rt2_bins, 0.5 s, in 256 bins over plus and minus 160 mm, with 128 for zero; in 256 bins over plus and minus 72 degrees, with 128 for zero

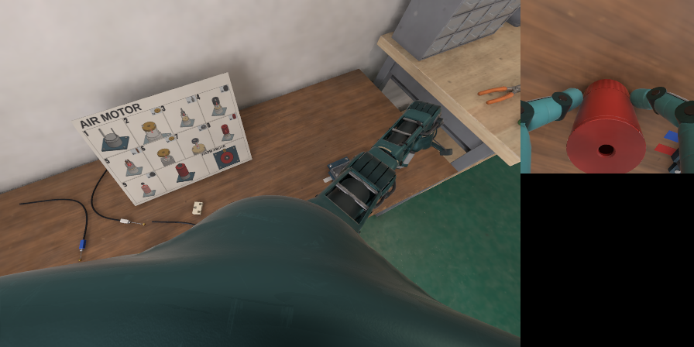R 551 -404 34, 0 0 -100, -44 90 0, 56, tips 0 -37 153, 30 17 153, -32 18 153. Base. Camera 91 9 699, 44 6 -90, 14 -99 0

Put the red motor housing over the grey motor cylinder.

0 129 127 132 128 128 128 193 128 142 123 109 117 120 147 117 120 128 128 128
